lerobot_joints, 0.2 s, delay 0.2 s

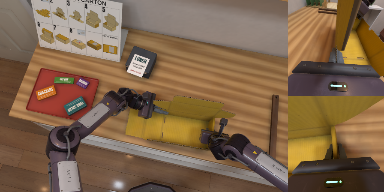R joints 67 41 -98 99 -48 -42 -46, 522 -135 912, 47 2 -88, 2 -100 -1, 17. L joints 66 34 -108 57 -11 52 -132, 566 78 925, 1 -90 -44, -100 -1 -1, 2. Torso joints 855. Base. Camera 258 109 2023, 31 7 -95, 21 -98 0
{"right_j1.pos": 67.4, "right_j2.pos": 40.6, "right_j3.pos": -97.9, "right_j4.pos": 99.1, "right_j5.pos": -48.1, "right_j6.pos": -41.6, "right_j7.pos": -46.5, "right_grip.pos": 15, "left_j1.pos": 66.1, "left_j2.pos": 33.5, "left_j3.pos": -107.9, "left_j4.pos": 57.2, "left_j5.pos": -10.9, "left_j6.pos": 52.0, "left_j7.pos": -131.8, "left_grip.pos": 2, "t1.pos": 854.8, "forward.pos": 0.0, "left.pos": 0.0, "turn_left.pos": 0.0}

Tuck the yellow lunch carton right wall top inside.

{"right_j1.pos": 65.9, "right_j2.pos": 39.7, "right_j3.pos": -99.7, "right_j4.pos": 97.8, "right_j5.pos": -43.2, "right_j6.pos": -44.3, "right_j7.pos": -48.1, "right_grip.pos": 15, "left_j1.pos": 66.4, "left_j2.pos": 33.0, "left_j3.pos": -108.2, "left_j4.pos": 57.0, "left_j5.pos": -11.1, "left_j6.pos": 52.5, "left_j7.pos": -131.8, "left_grip.pos": 0, "t1.pos": 853.4, "forward.pos": 0.0, "left.pos": 0.1, "turn_left.pos": 0.0}
